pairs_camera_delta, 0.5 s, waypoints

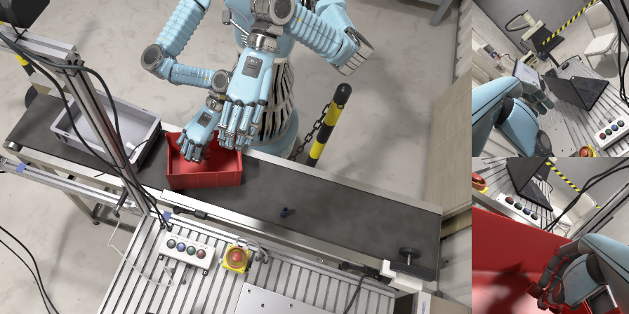R -112 -12 1219, -3 46 89, -58 72 -39, 11, tips 16 73 127, 25 100 128, 6 100 128, -11 98 123, -28 96 106. L 1 -86 849, -3 46 89, 31 -84 44, 108, tips 16 -23 126, 25 -155 127, 6 -155 127, -11 -156 122, -28 -156 103. Camera 1917, 3 -46 -89

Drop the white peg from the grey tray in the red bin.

R: position x=-26 y=-30 z=-45 rotation rx=-0.4 ry=-1.2 rz=+0.0 grip=+32 thumb thumb_x=+0 thumb_y=-13 thumb_z=+1 index index_x=+0 index_y=+19 index_z=+0 middle middle_x=+0 middle_y=+18 middle_z=+0 ring ring_x=+0 ring_y=+20 ring_z=+0 little little_x=+1 little_y=+23 little_z=+0 | L: position x=+0 y=+0 z=+0
